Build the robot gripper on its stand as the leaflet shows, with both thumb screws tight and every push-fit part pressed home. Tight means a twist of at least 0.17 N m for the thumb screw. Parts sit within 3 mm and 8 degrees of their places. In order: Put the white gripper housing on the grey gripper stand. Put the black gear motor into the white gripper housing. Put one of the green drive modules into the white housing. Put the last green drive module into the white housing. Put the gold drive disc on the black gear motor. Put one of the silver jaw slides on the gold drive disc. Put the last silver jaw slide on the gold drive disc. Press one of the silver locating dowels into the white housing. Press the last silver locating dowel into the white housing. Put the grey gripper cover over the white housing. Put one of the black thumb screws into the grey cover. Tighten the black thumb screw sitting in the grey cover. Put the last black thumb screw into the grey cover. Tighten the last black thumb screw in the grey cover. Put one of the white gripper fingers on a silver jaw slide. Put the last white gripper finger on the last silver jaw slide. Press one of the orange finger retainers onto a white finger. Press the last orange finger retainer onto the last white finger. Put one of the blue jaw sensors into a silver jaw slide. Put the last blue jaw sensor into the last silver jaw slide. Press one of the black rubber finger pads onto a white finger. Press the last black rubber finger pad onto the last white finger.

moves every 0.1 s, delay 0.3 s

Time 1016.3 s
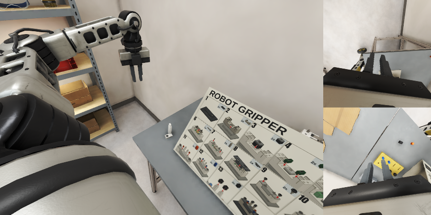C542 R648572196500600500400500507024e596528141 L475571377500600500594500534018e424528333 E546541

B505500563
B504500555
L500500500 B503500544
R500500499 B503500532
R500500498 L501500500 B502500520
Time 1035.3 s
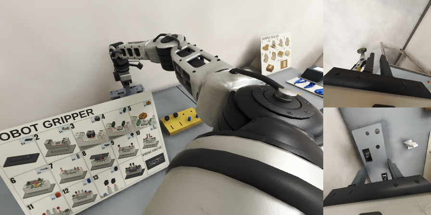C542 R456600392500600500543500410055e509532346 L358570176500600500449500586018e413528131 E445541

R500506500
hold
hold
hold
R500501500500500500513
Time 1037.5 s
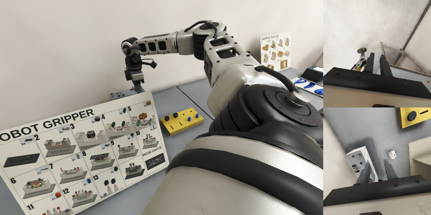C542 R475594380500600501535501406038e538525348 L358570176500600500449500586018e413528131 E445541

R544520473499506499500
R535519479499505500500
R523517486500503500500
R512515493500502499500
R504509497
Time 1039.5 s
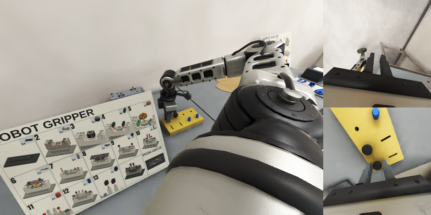C542 R508616359500600500519500402023e571534336 L358570176500600500449500586018e413528131 E445541

hold
R500492500
R499483500500499500500
R492475502500495500500
R483472506500490500500
R467473511500481499500
R454476515500474499500e458487522 Le500500501
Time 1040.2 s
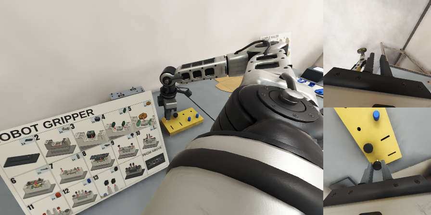C542 R508612359500600500521500402023e572534336 L358570176500600500449500586018e413528131 E445541

R447479518500471500500e451484521
R445480519500470501500e446485518
R445481518500471500500e445487513
R445481518501473500500e445488508
R445481519501474501500
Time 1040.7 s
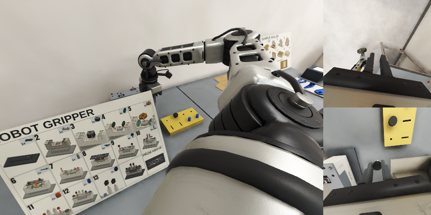C542 R486598367500600500559500420023e556528344 L358570176500600500449500586018e413528131 E445541

R445481518500475501500
R447483518500474500500
R450486517501473500500
R457495515501476500500
R466504513501481500500
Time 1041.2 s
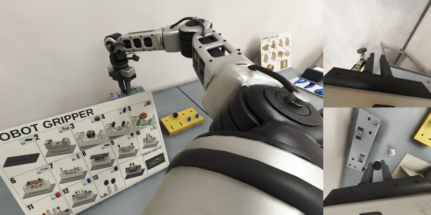C542 R456588377500600499591500458023e525523348 L358570176500600500449500586018e413528131 E445541

R479512508501488500500
R491515504501494501500
R499510503
R501503502500500500500
hold
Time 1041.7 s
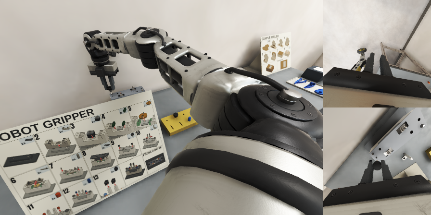C542 R438588383500600500600500492023e496527340 L358570176500600500449500586018e413528131 E445541

hold
R500501500
R500502501
R500504501
R500505500
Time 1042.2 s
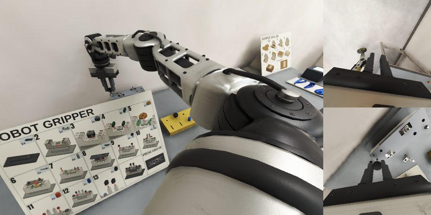C542 R438590384500600500600500493023e495529340 L358570176500600500449500586018e413528131 E445541

R500505500
R500505500
R500506500
R500506500
R500506500
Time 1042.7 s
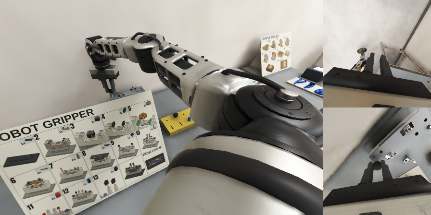C542 R438592384500600500600500493023e494530340 L358570176500600500449500586018e413528131 E445541

R500504500
R500502500
hold
hold
R500502500500520500500
R500502500500539500500
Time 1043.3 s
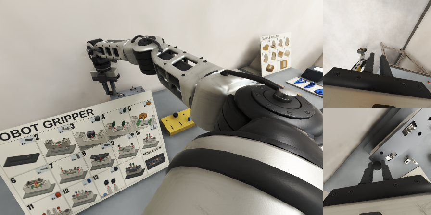C542 R438595384500600500600500493023e494532340 L358570176500600500449500586018e413528131 E445541

R500502500500546500500
R500502499500547500500
R500502499500547500500
R500502499500547500500
R499502499500547500500
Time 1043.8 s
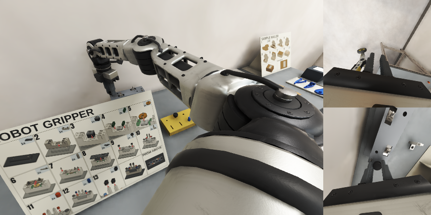C542 R438595384500600500582500442023e494532340 L358570176500600500449500586018e413528131 E445541

R499502499500544500500
R499502500500528500500
hold
hold
hold
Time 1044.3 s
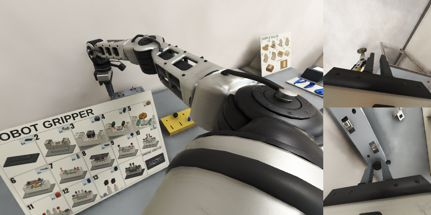C542 R438595384500600500514500401023e494531340 L358570176500600500449500586018e412528131 E445541

R500500500
hold
hold
hold
R499501500500500500510
hold
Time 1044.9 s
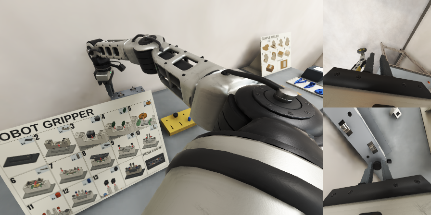C542 R438595384500600500510500401023e495531340 L358570176500600500449500586018e413528131 E445541

hold
hold
R501499500500493500500
R500500500500475500500
R500500500500459500500
R500501500500453500500
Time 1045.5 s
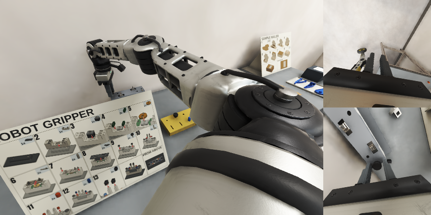C542 R438595384500600500510500401033e494531340 L358570176500600500449500586018e413528131 E445541

R500500500500452500500
R500500500500452500500
R500500500500452500500
R500500500500452500500
R500500500500452500500
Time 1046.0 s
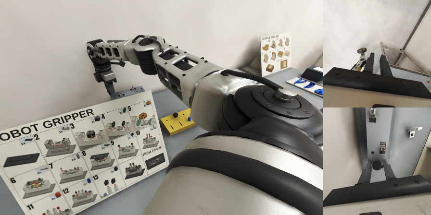C542 R438595384500600500572500431033e495532340 L358570176500600500449500586018e413528131 E445541

R500500500500452500500
R500500500500452500500
R501500500500452499500
R501500500500460499500
R499500500500478500500
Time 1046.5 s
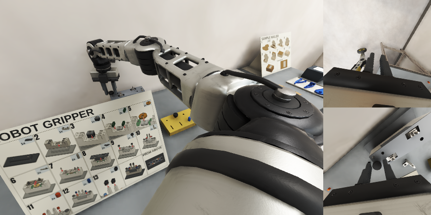C542 R438595384500600500599500514033e495532340 L358570176500600500449500586018e413528131 E445541

hold
R500500500
R500500500500500500467
hold
hold
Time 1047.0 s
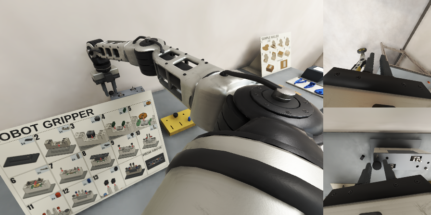C542 R438595384500600500577500564033e494533340 L358570176500600500449500586018e413528131 E445541

hold
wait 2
R500500500500521500500
R500500500500541500500
R500500500500548500500
R500500500500548500500
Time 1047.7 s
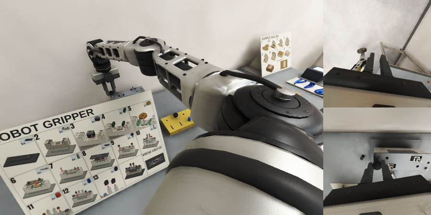C542 R438595384500600500579500561023e494533340 L358570176500600500449500586018e413528131 E445541

R500500500500549500500
R501500500500549500500
R501500500500549500500
R501500500500549500500
R501500500500549500500e499496500 Le501500500
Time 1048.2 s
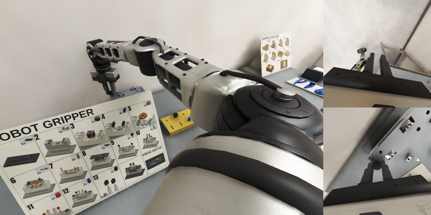C542 R438595384500600500597500476023e494533340 L358570176500600500449500586018e413528131 E445541

R501500500500548500500
R501500500500548500500
R501500500500546500500
R501500500500529500500
hold
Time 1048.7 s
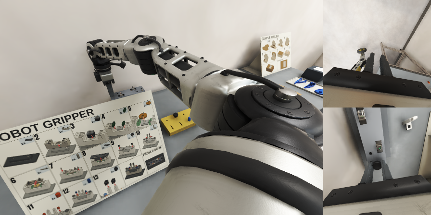C542 R438595383500600500540500409023e494531340 L358570176500600500449500586018e413528131 E445541

hold
hold
R501500500500500499510
hold
hold
hold
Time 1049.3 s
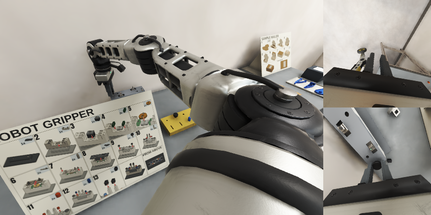C542 R438595383500600500507500400023e495531340 L358570176500600500449500586018e413528131 E445541

R499500500500489500500
R499500500500469501500
R500500500500455501500
R501500500500452500500
R500500500500451500500
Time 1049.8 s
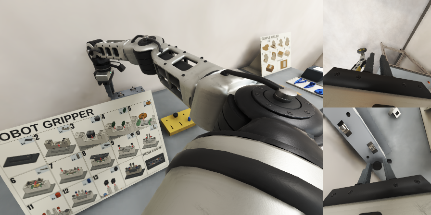C542 R438595384500600500513500401033e494531339 L358570176500600500449500586018e413528131 E445541

R499500500500451500500
R500500500500451500500
R500500500500451500500
R500500500500451500500
R500500500500451500500
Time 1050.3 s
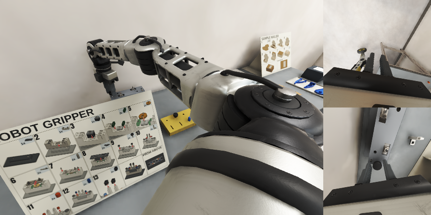C542 R438595384500600500585500447033e495532340 L358570176500600500449500586018e413528131 E445541

R500500500500451500500
R500500500500452500500
R500500500500463500500
R500500500500481500500
hold
